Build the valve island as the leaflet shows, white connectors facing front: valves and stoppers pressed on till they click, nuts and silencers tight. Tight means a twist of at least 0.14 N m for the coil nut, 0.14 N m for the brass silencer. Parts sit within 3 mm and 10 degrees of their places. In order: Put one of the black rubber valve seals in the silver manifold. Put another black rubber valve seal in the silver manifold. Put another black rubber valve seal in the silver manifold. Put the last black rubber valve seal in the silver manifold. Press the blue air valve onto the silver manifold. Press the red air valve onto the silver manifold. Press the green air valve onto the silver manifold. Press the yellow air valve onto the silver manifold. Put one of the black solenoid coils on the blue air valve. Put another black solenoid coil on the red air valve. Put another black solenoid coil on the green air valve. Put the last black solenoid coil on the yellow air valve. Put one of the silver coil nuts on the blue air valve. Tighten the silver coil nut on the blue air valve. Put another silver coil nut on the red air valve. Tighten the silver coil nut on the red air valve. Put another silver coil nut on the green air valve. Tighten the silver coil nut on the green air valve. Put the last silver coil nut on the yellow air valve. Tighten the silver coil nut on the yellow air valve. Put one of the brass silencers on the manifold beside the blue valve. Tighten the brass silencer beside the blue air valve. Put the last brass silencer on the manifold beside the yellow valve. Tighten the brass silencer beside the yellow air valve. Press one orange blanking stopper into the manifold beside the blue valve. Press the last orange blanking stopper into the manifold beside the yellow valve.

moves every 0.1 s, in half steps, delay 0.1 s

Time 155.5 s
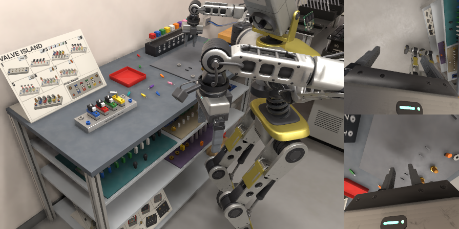C536 R527674658492599507599507512035e600622636 L525625401500600500479500598110e596581395

R566506587496514495500e512504497
R566506587495514493500e503506497
R564506588496514495500
R563506586496514495500
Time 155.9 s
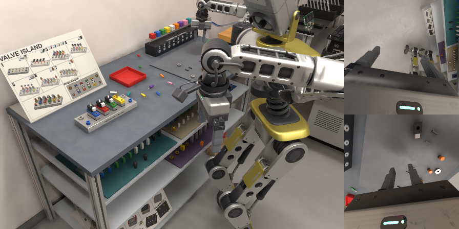C536 R542675678496600503600504500035e604622635 L525625401500600500479500598110e596581395

R561508581496514495500
R551516567498512494500
R537524551500508496500
R519528529501504497500
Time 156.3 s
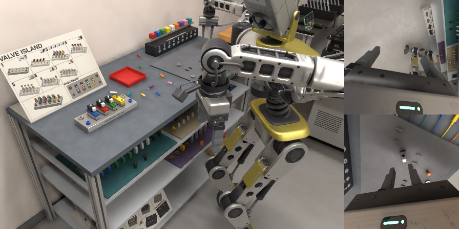C536 R555679695500600500600500490035e598622637 L525625401500600500479500598110e596581395

R504524509
R497514499
hold
R500500500
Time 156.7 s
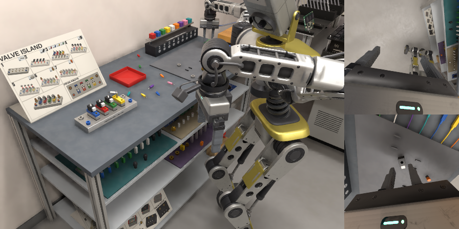C536 R556683696500600500599500489035e597623638 L525625401500600500479500598110e596581395

Re498508501
hold
hold
R500516500
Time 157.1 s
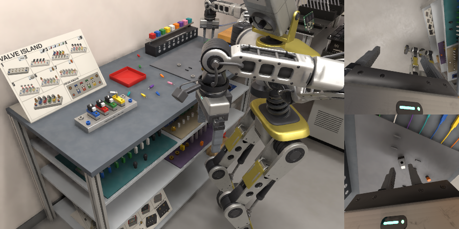C536 R556682696500600500599500489035e597624638 L525625401500600500479500598110e596581395

R498532501
R498548501
R498558501
R498548501
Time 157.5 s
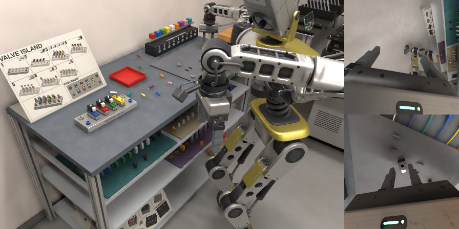C536 R555691696500600500599500489035e596625638 L525625401500600500479500598110e596581395

R499530498
R499514498
hold
hold
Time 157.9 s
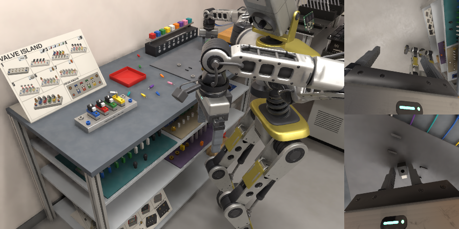C536 R555697696500600500599500489035e595628638 L525625401500600500479500598110e596581395

hold
R500500500500500500481
hold
hold
hold
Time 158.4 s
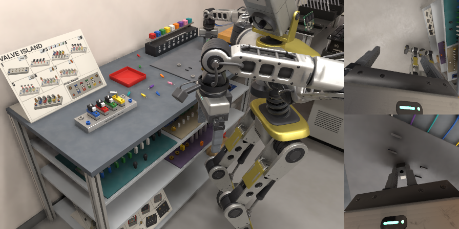C536 R555697696500600500599500489021e595628638 L525625401500600500479500598110e596581395

R500500500500500500494
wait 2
R502480499
R498456496e510490498
R488438481500496500500
R473432462500492500500
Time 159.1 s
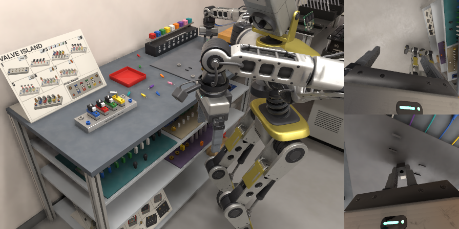C536 R555692696500600500599500489021e596626638 L525625401500600500479500598110e596581395

R452450440500488500500
R436476423498486501500e510492498
R431490414497486499500e498500501
R432492414497486499500e494502502
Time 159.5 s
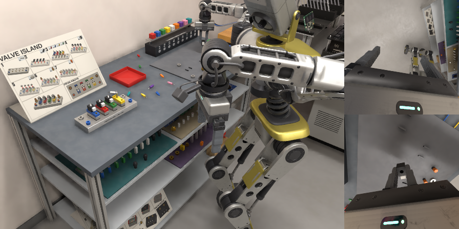C536 R543681681500600500600500499021e600622637 L525625401500600500479500598110e596581395

R432492414498484501500e489500505
R433492411498484501500e483500505
R435492410500484500500e475498508
R434494413500484500500e467500510
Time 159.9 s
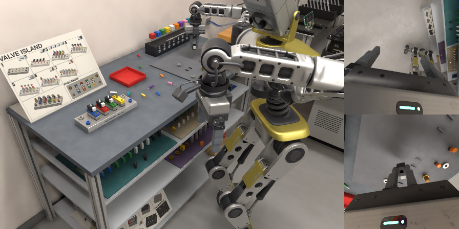C536 R531679664500600500600500509021e597622637 L525625401500600500479500598110e596581395

R434492413498484501500
R435490415498486501500
R435490415498486501500
R435492415500484500500
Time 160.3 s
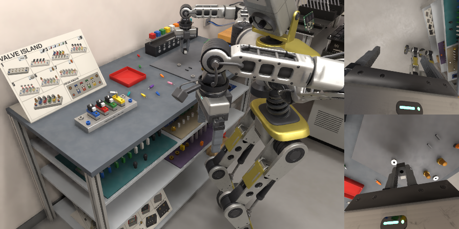C536 R515677642500600500597500522021e585622640 L525625401500600500479500598110e596581395

R433492416500484500500
R431492416500484500500
R431490414498484501500
R432488414498486501500
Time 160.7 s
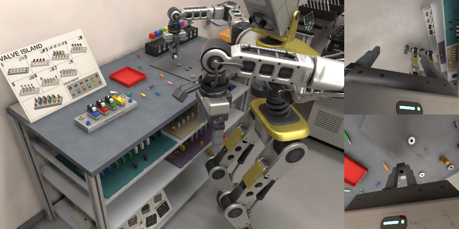C536 R500675623500600500594500534021e567622640 L525625401500600500479500598110e596581395

R434490413500486500500
R436492412500484500500
R436492412500484500500
R434492413501484502500e413496464 Le500500500
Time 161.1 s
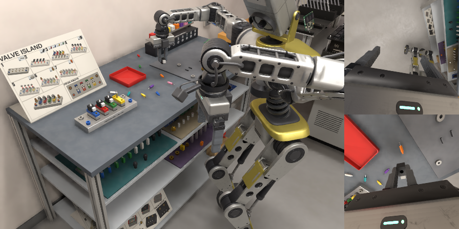C536 R487674606501600500590499544021e552622637 L525625401500600500479500598110e596581395

R436492412499484503500
R436490412498486501500
R435490415500486500500
R434490417501484502500
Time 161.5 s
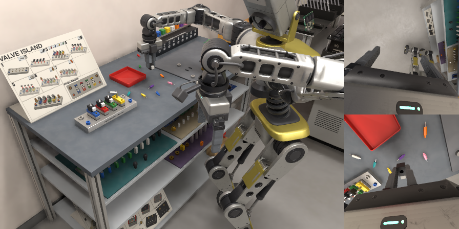C536 R472672583501600500584500555021e528621623 L525625401500600500479500598110e596581395

R434492417501484502500
R434494417498484501500
R433494416498484501500
R435492415501486502500
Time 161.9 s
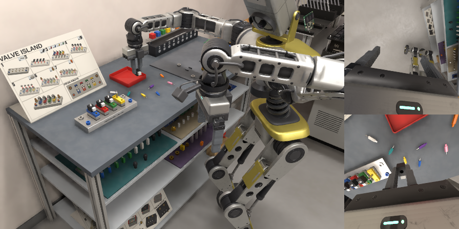C536 R459670567501600500577500564021e516621610 L525625401500600500479500598110e596581395

R435490415501486502500
R437492420501484502500
R448504435499486503500
R461516454499492503500
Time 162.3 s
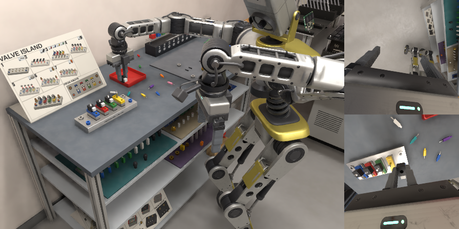C536 R444669546501600500568500573021e503620583 L525625401500600500479500598110e596581395

R477522477500496500500
R492522492
R500514500
hold
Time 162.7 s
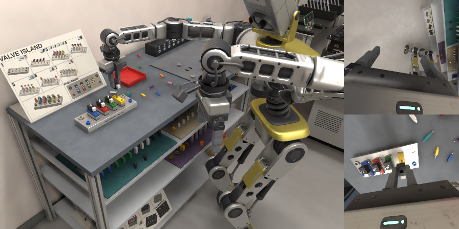C536 R440673541500600500566500575021e502621577 L525625401500600500479500598110e596581395

hold
hold
R499510503
R499520503
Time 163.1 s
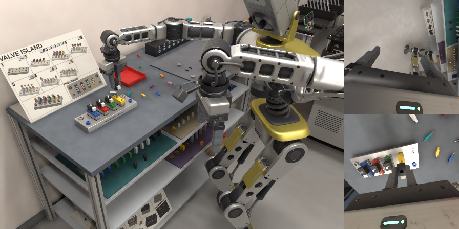C536 R440674542500600500566500575021e502622577 L525625401500600500479500598110e596581395

R501522502
R501516502
R500510500
R500504500
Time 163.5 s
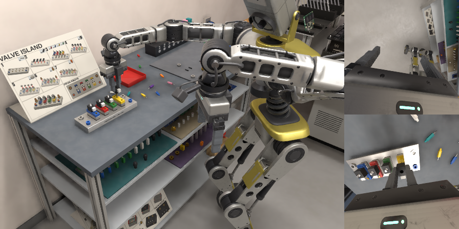C536 R440678542500600500566500575021e502623577 L525625401500600500479500598110e596581395

hold
hold
R500514500
R500528500
R500534500
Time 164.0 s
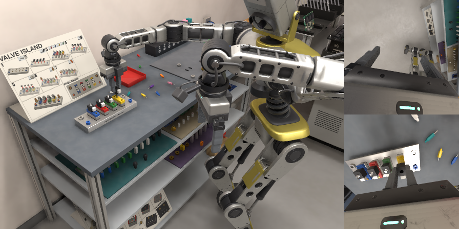C536 R440679542500600500566500575021e502624577 L525625401500600500479500598110e596581395

R500542500
R498526501
hold
hold
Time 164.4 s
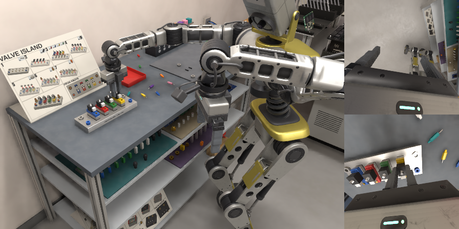C536 R440684542500600500566500575021e502627577 L525625401500600500479500598110e596581395

R500500500
R500500500500500500514
R500500500500500500508
hold
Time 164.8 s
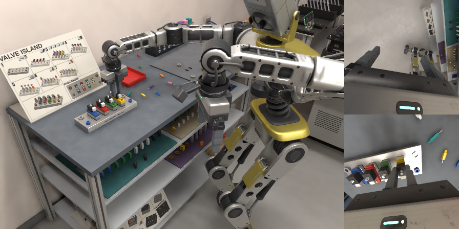C536 R440684542500600500566500575035e502627577 L525625401500600500479500598110e596581395

hold
hold
hold
R501480502
R503458503
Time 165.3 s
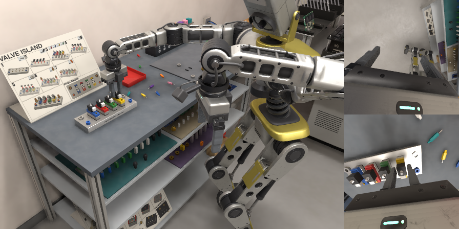C536 R440684542500600500566500575029e502627577 L525625401500600500479500598110e596581395

R509434507500494500500
R520424515500486500507
R545450533500468500500
R572484552500452500500e534492605
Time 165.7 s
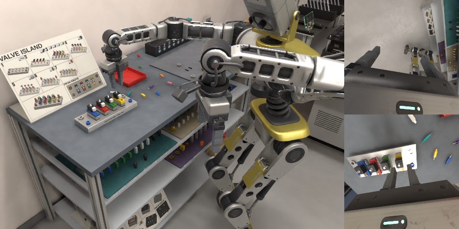C536 R442671543500600500562500578034e503621581 L525625401500600500479500598110e596581395

R583504560500446500500e545498609
R585508561499444498500
R586510563499444498500
R585510566499444498500
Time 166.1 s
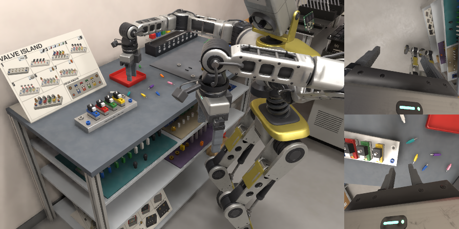C536 R459670556499600500527500596036e512620604 L525625401500600500479500598110e596581395

R585510566501442497500
R583510562501442497500
R581508563499444498500
R582508565499444498500
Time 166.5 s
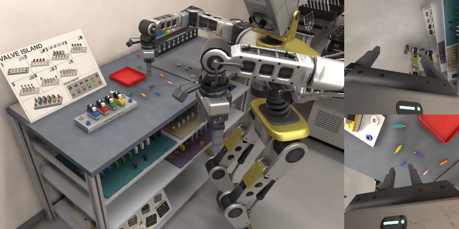C536 R477672570499600500484500599036e527622622 L525625401500600500479500598110e596581395

R584510564501444497500
R583512562502442499500
R583512562500442500500
R586510563499444498500
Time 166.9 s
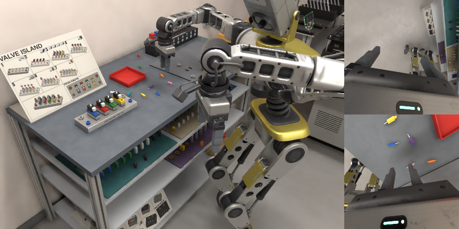C536 R495673585499600500444499583036e547622635 L525625401500600500479500598110e596581395

R587508565501444497500
R587510565501444497500e623502512 Le498500501
R586510563499444498500e625506503
R582510558500446500500e621502492
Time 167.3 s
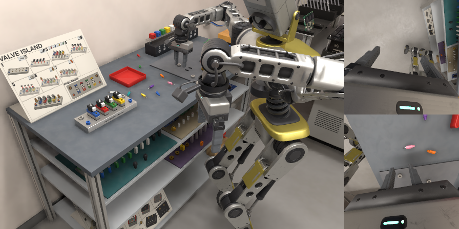C536 R514676599500600500415500552036e573622640 L525625401500600500479500598110e596581395

R565518546500456500500e594500486
R544526531501470497500e562494488
R521526519501484497500e525496493
R506522508
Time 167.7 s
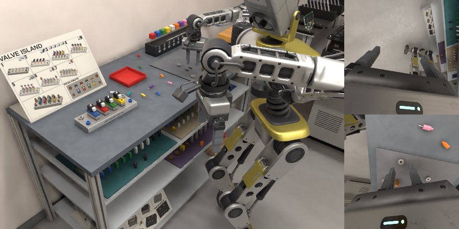C536 R528680610500600500402500520036e595621638 L525625401500600500479500598110e596581395

R500514500
hold
hold
hold
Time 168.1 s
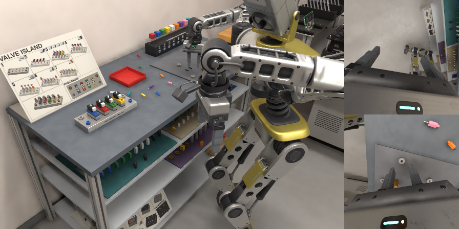C536 R529683610500600500402500520036e595621638 L525625401500600500479500598110e596581395

R498518501
R498540501
R501562502
R503574501
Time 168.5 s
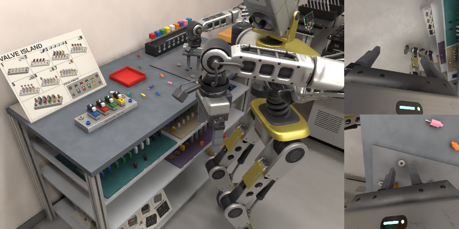C536 R528689610500600500402500520036e594621638 L525625401500600500479500598110e596581395

R500560500e483502505
R498538501e491508504
R498516501
R500508500
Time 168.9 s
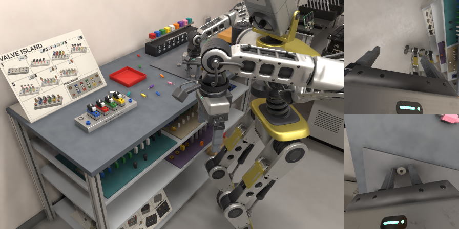C536 R528699611500600500402500520036e590621639 L525625400500600500479500598110e596581395

R500508500
hold
R500508500500500500478
hold
hold
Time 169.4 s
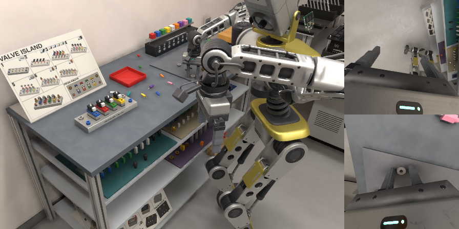C536 R528699611500600500402500520036e590621639 L525625401500600500479500598110e596581395

hold
hold
R501508502500500500493
R501508502500500500504
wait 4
R500488500
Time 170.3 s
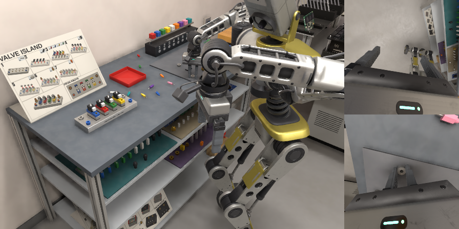C536 R528699611500600500402500520021e590621639 L525625400500600500479500598110e596581395

R498464496500498500500
R492434482500486500500
R484422463500470500500
R466438441500450500500
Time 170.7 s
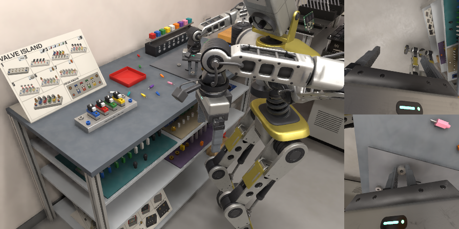C536 R527689608500600500401500512021e590621639 L525625401500600500479500598110e596581395

R448460420500432500500
R441472408500424500500
R441474403500422500500
R442474405500424500500
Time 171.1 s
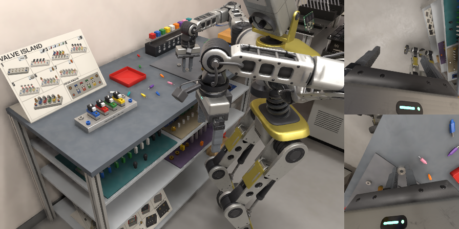C536 R516680590500600500408500461021e564622640 L525625401500600500479500598110e596581395

R443476407500424500500
R443476409500424500500e381496456 Le500500500
R442476412500424500500e390488447
R444476415500426500500
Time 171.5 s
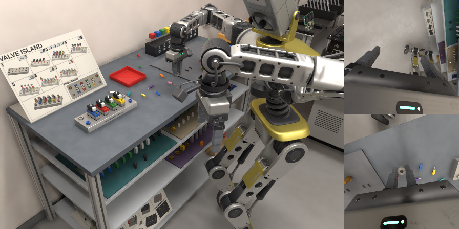C536 R504675569500600501445500416021e537621630 L525625401500600500479500598110e596581395

R449478417498428501500
R461482434498444501500
R474486455500462500500
R486492478500480500500
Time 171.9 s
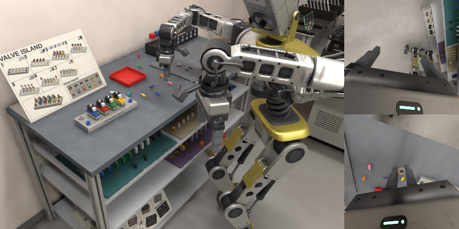C536 R495671554500600500486500401021e524620620 L525625401500600500479500598110e596581395

R495498493
hold
hold
B500500501
B500500507
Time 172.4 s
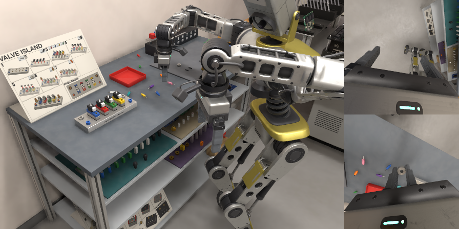C536 R493670551500600500495500400021e522620617 L525625401500600500479500598110e596581395

B500500519
L502500499 B500500533
R499500498 B500500545
B500500555
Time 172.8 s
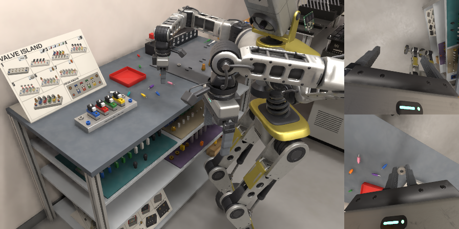C536 R491670543500600500502500400021e512620609 L534625396500600500472500596110e608581395

L501500497 B500500564
R501500497 B500500570
L502500499 B500500572
B500500572
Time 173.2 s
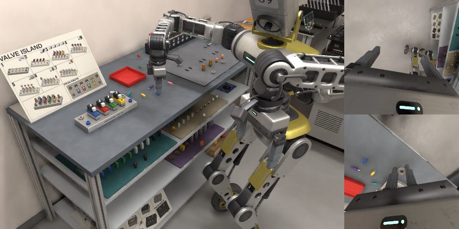C536 R487670520500600500523500403021e494620588 L559625384500600500453500588110e633581400

B500500571
B500500567
R500500500498498501500 B500500559
B500500549
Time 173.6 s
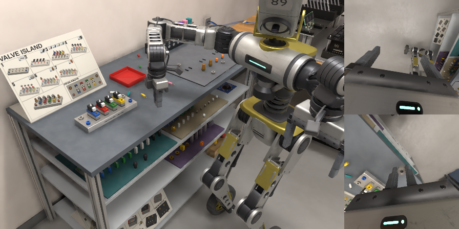C536 R488670499500600500541500409021e484620570 L585625379500600500437500578110e651581407

R499500503 L498500501 B500500538
R499500503500502500500 B500500526
L498500501 B500500513
R499500503 L496500502 B504500503
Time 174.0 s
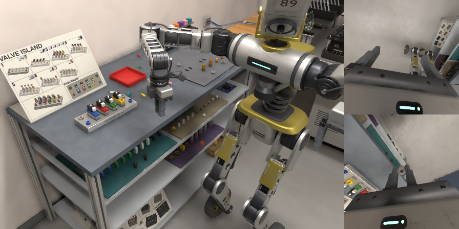C536 R491670485500600500552500414021e478620556 L601625378500600500428500570110e663581414

B514500499
B526500499
L498502494 B538500500
B548500500
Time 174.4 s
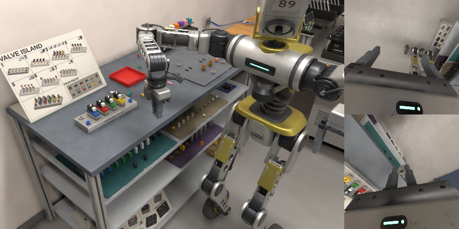C536 R486670480500600500552500415021e470620549 L596625373500600500428500569110e656581406

B556500500
B560500500
B562500500
B562500500
